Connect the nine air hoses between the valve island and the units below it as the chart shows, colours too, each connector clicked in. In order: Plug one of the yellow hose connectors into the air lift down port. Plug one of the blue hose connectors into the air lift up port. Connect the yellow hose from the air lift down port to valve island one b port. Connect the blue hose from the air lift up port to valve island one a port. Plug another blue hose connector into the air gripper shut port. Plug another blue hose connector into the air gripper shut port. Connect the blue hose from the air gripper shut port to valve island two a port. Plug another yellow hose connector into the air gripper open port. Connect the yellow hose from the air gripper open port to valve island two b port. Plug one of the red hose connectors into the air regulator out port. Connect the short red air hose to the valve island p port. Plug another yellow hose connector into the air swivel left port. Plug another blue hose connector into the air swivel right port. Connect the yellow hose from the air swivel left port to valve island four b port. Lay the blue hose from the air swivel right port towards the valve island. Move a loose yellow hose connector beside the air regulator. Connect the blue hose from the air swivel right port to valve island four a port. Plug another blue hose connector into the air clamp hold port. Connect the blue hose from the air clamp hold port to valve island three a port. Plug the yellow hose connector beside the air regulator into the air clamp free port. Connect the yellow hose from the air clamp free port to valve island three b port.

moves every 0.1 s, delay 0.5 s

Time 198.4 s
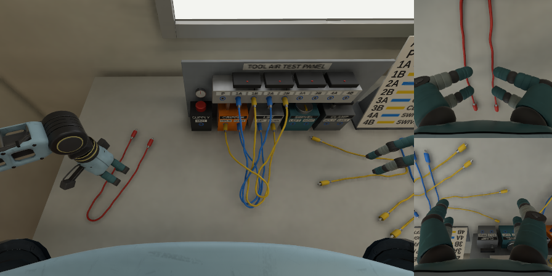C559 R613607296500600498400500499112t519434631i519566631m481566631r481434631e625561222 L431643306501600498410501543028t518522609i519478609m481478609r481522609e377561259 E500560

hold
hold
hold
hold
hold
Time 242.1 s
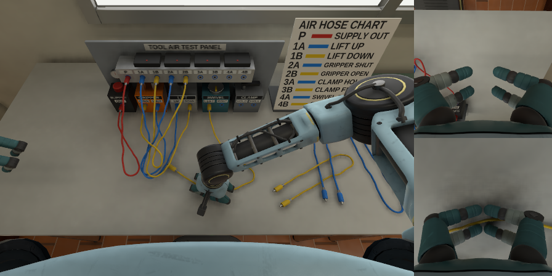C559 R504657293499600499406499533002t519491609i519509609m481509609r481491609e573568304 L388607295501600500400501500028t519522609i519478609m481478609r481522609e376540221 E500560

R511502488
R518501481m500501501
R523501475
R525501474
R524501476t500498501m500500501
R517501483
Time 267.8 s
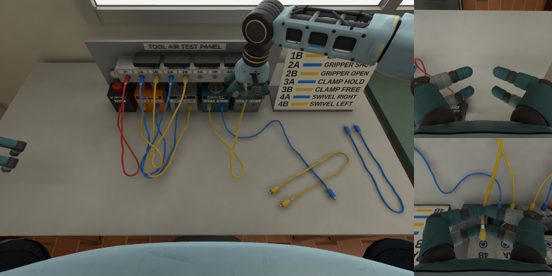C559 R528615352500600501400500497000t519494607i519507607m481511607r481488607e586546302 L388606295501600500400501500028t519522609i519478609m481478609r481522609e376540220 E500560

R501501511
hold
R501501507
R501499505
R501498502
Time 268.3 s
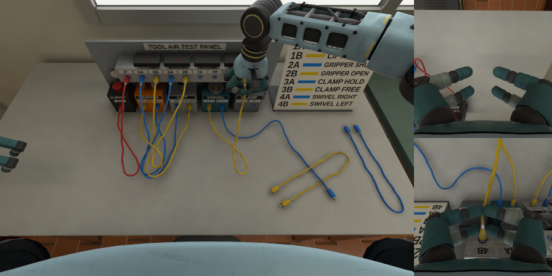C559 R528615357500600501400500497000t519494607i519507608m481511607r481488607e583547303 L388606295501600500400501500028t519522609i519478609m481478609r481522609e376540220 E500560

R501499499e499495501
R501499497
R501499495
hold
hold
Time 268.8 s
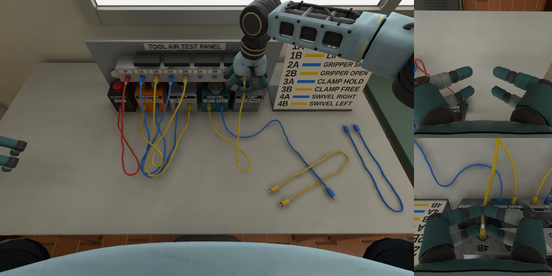C559 R528615359500600502400500497000t519494607i519507608m481511607r481488607e581547305 L387606296501600500400501500028t519522609i519478609m481478609r481522609e376540222 E500560

hold
hold
R500498497
R501495496500500500500t500503497i500493494m500492494r500509494
R503488492500504500500t500492500i500505499m500502499r500498499
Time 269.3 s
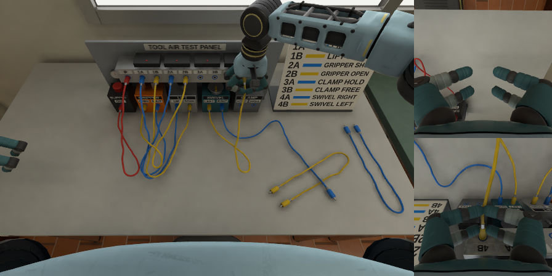C559 R528615358500600502400500498000t519494607i519507608m481511607r481488608e582546303 L387607295501600500400501500028t519522609i519478609m481478609r481522609e376540220 E500560

R507480485500509500500t500487501i500514501m500510501r500491501
R513477477500519500500t500487502i500516502m500511502r500490501
R519479472500529500500t500489502i500512502
R524487469499537500500t500495501m500505501
R528494467498542500500e532493482
R531502465498544501500e534495479
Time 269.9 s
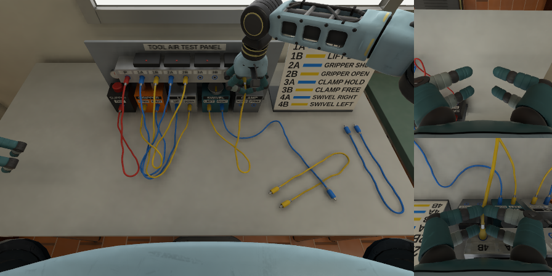C559 R528614357500600501400500498000t519493607i519507607m481512608r481488608e583545303 L388607295501600500400501500028t519522609i519478609m481478609r481522609e376540219 E500560

R533508463498545501500
R534513461499545501500
R536517460498546501500
R538521461498546501500
R540524462498546501500
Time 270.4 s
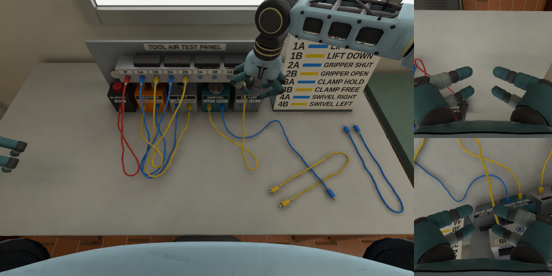C559 R534607348500600501406500533028t519478609i519522609m481522609r481478609e593542298 L388607295501600500400501500028t519522609i519478609m481478609r481522609e376540220 E500560

R541526463499545501500
R542527463499545501500e531510461
R542528463499545501500
R541529462499545500500
R540529462499545500500
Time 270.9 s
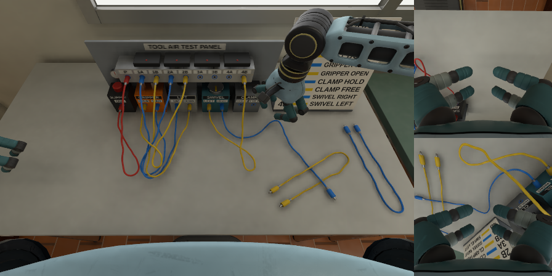C559 R547612335499600500441499580028t519478609i519522609m481522609r481478609e607542288 L387607295502600500400502500028t519522609i519478609m481478609r481522609e376540220 E500560

R539528463500544500500
R538527465500544501500
R537526467500544501500
R536527467500545501500
R535528468500545500500
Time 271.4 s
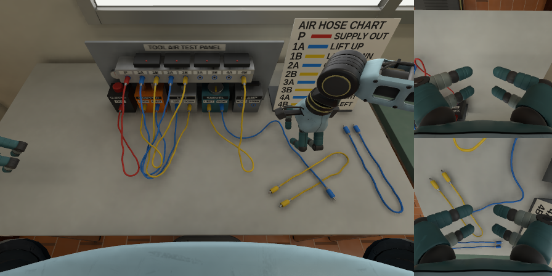C559 R562623322498600500497499600028t519478609i519522609m481522609r481478609e619547273 L387607295501600500400501500028t519522609i519478609m481478609r481522609e376540221 E500560

R533528470500543500500
R530528472500540500500
R524529477500534500500
R518527482501526500500
R511520489501516500500
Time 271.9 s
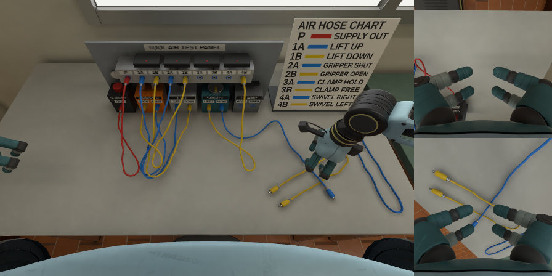C559 R577634309497600502553500585028t519478609i519522609m481522609r481478609e627552255 L387607296501600500400501500028t519522609i519478609m481478609r481522609e376540221 E500560

hold
hold
hold
R500500499
hold
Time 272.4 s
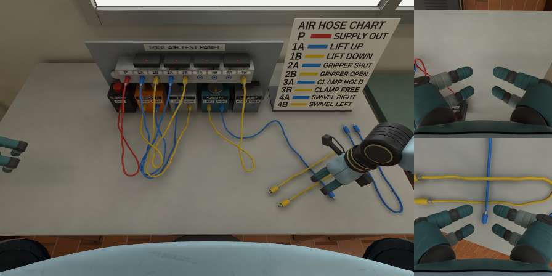C559 R588645300498600503588500548028t519478609i519522609m481522609r481478609e628554243 L387607296501600500400501500028t519522609i519478609m481478609r481522609e376540221 E500560

R500501500500501500500t500505500i500495500m500495500r500505500
R500510501500502500500
R501519502500503500500t500505500i500495500m500495500r500505500
R500524501t500505500i500495500m500495500r500505500
R500523499t500505500i500495500m500495500r500505500
R498519498t500505500i500495500m500495500r500505500
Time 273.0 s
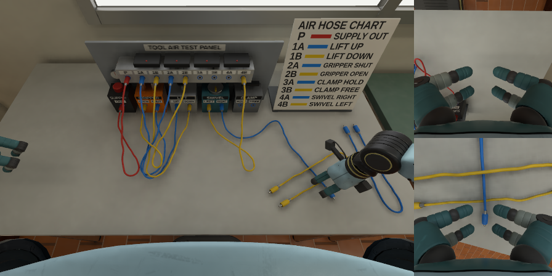C559 R589648298498600504591500542028t519478609i519522609m481522609r481478609e628554242 L387607296501600500400501500028t519522609i519478609m481478609r481522609e376540221 E500560

R497515498t500505500i500495500m500495500r500505500
R496512497t500505500i500495500m500500501r500505500
R496510498t500505500i500498500m500501500r500499500
R497510498t500505500i500501501r500499500
Rt500505500
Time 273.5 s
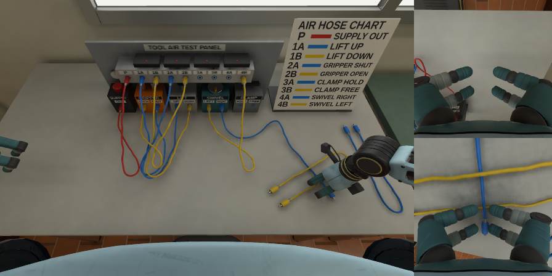C559 R590654299498600503592500540012t519487609i519515609m481515609r481485609e628555247 L387607296501600500400501500028t519522609i519478609m481478609r481522609e376540221 E500560

R499508498t500505500i500502503m500501501
Rt500503500i500503503
Rt500503497i500496500m500495498r500505498
R501507499t500506495i500490496m500489494r500510494
R501504499t500508492i500486492m500485490r500514490
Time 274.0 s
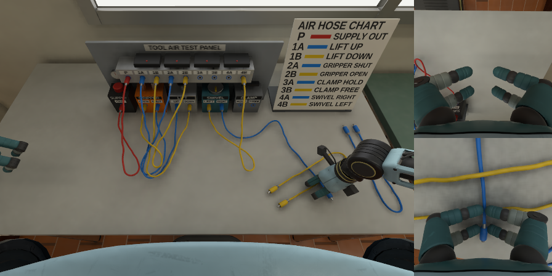C559 R589657299499600504592500540001t519494609i519511606m481514608r481488608e628556250 L387607296501600500400501500028t519522609i519478609m481478609r481522609e376540221 E500560

R501499499i500487493m500486491
R501492499
R501485498i500488494
R500476498t500507494i500490495m500488492r500511492
R500470498t500504497i500494498m500493496r500507496
